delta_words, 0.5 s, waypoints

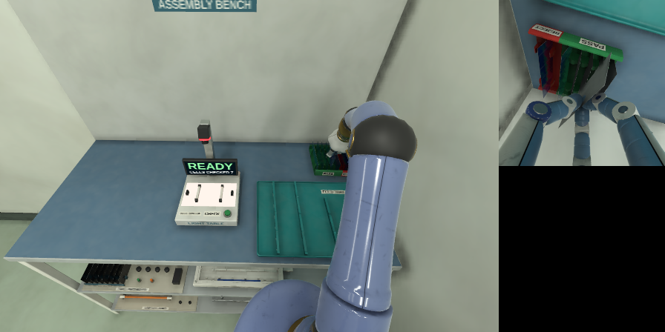R 338 604 670, 9 89 44, -96 -4 29, 0, tips 0 -7 147, 6 4 146, -8 5 146. Base. Head 0 46. Camera 738, 0 72 70, 100 0 0

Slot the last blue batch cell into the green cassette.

R right 103 down 14 away 47 ccw 14 tipright 6t500508496i498494498m502496498 B500500500
